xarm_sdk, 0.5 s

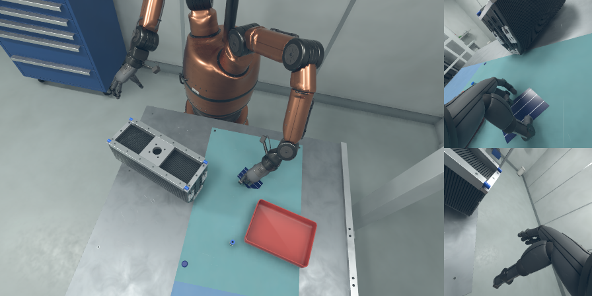R 507 81 152, 0 0 -100, 100 0 0, 81, tips 13 -10 103, 18 89 104, 3 90 105, -11 90 102. L 280 579 9, 1 -21 -98, -99 -12 2, 34, tips 13 -7 94, 13 -72 95, 5 -37 61, -8 -34 54. Camera 677 834 949, -35 -38 -86, -82 57 9
right.set_servo_cartesian([507.5, 81.3, 152.0, -180.0, 0.0, 90.0])
right.set_gripper_position(850)
right.move_thumb(12.5, -10.3, 103.3)
right.move_index(17.8, 89.0, 104.3)
right.move_middle(3.3, 89.6, 105.3)
right.move_ring(-10.6, 89.9, 102.2)
left.set_servo_cartesian([279.8, 578.7, 8.6, 178.8, -12.1, -82.8])
left.set_gripper_position(361)
left.move_thumb(13.2, -7.4, 94.1)
left.move_index(13.0, -71.7, 95.0)
left.move_middle(5.4, -36.8, 61.1)
left.move_ring(-8.3, -33.6, 54.3)

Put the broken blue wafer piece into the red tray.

right.set_servo_cartesian([507.5, 81.5, 151.8, -180.0, 0.0, 90.0])
left.set_servo_cartesian([280.1, 579.2, 1.5, 178.8, -12.2, -82.8])
left.set_gripper_position(389)
left.move_thumb(12.9, -6.1, 94.2)
left.move_index(13.0, -72.8, 95.0)
left.move_middle(5.4, -37.0, 62.0)
left.move_ring(-8.3, -33.8, 55.1)
